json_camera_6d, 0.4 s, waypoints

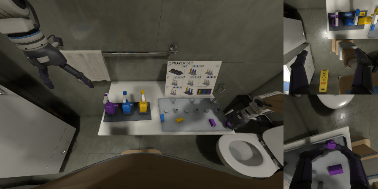R 617 207 673, 0 61 79, -32 75 -58, 17, tips 0 -16 145, 0 18 146. L -268 -34 355, 0 61 79, 100 -3 2, 126, tips 0 75 146, 0 -74 147. Base. Camera 687, 0 -61 -79
{"right": {"position": [0.617, 0.207, 0.673], "rotation": [0.948, 0.255, -0.193, -0.319, 0.750, -0.579], "gripper": 0.017, "thumb": [0.000, -0.016, 0.145], "index": [0.000, 0.018, 0.146]}, "left": {"position": [-0.268, -0.034, 0.355], "rotation": [-0.034, -0.792, 0.609, 0.999, -0.026, 0.022], "gripper": 0.126, "thumb": [0.000, 0.075, 0.146], "index": [0.000, -0.074, 0.147]}, "base": [0.000, 0.000, 0.000]}

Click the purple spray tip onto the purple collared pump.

{"right": {"position": [0.606, 0.188, 0.654], "rotation": [0.943, 0.264, -0.200, -0.331, 0.748, -0.575], "gripper": 0.003, "thumb": [0.000, 0.000, 0.139], "index": [0.000, -0.006, 0.136]}, "left": {"position": [-0.267, -0.034, 0.355], "rotation": [-0.034, -0.793, 0.608, 0.999, -0.027, 0.021], "gripper": 0.126, "thumb": [0.000, 0.075, 0.146], "index": [0.000, -0.074, 0.147]}, "base": [0.000, 0.000, -0.001]}
